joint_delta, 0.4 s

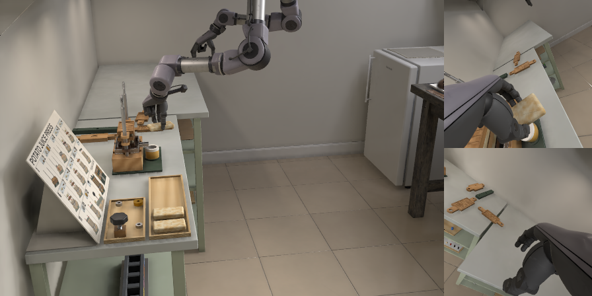R joints -15 28 114 30 -60 -6, 405 -357 238, -1 -1 -100, 96 28 -1, 66, tips 15 6 124, 24 87 126, 5 87 126, -11 40 66, -27 37 59. L joints -11 26 97 55 -62 -56, 370 333 141, -1 -1 -100, -65 76 0, 43, tips 15 -18 124, 23 -75 125, 5 -75 125, -12 -43 55, -28 -40 51. Torso joints 710. Base. Camera -318 1985 757, 24 -89 -37, -97 -26 -2

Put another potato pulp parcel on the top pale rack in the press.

R497504460636503272501t500499500i500500500m500500500r500500499l500500500 L490491535387566715485t502479496i499512498m500511497r500500500l500501501 B500500500
